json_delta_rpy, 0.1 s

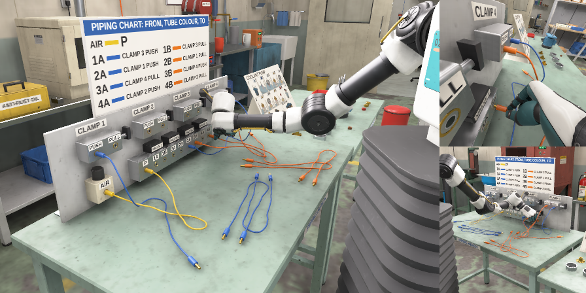R 496 -597 61, 37 -28 -88, -61 -79 0, 0, tips 15 40 125, 16 54 126, 6 44 74, -10 40 65, -21 39 59. Base. Camera 486 638 528, 0 -92 -38, -100 0 1

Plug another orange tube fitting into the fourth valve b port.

{"arm": {"position": {"x": 1.0, "y": -0.9, "z": 0.1}, "rotation": {"roll": -0.1, "pitch": -0.1, "yaw": -0.1}, "thumb": {"thumb_x": 0.2, "thumb_y": 6.0, "thumb_z": -3.2}, "index": {"index_x": 1.3, "index_y": -5.3, "index_z": -4.1}}}
